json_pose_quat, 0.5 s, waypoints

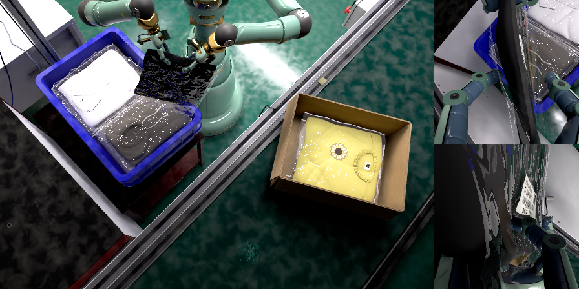R 400 -120 619, 44 35 -83, -90 16 -40, 1, tips 0 -8 96, 0 3 95. L 408 -73 594, 22 -73 -65, -92 6 -38, 32, tips 0 34 96, 0 -8 97. Camera 974 -11 1486, -33 4 -94, 2 100 4
{"right": {"position": [0.400, -0.120, 0.619], "rotation": [0.291, -0.646, 0.705, -0.019], "gripper": 0.001, "thumb": [0.000, -0.008, 0.096], "index": [0.000, 0.003, 0.095]}, "left": {"position": [0.408, -0.073, 0.594], "rotation": [0.155, 0.565, -0.711, 0.388], "gripper": 0.032, "thumb": [0.000, 0.034, 0.096], "index": [0.000, -0.008, 0.097]}}

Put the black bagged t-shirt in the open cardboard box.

{"right": {"position": [0.400, -0.120, 0.620], "gripper": 0.000, "thumb": [0.000, 0.006, 0.089], "index": [0.000, -0.014, 0.085]}, "left": {"gripper": 0.022, "thumb": [0.000, 0.035, 0.096], "index": [0.000, 0.002, 0.096]}}
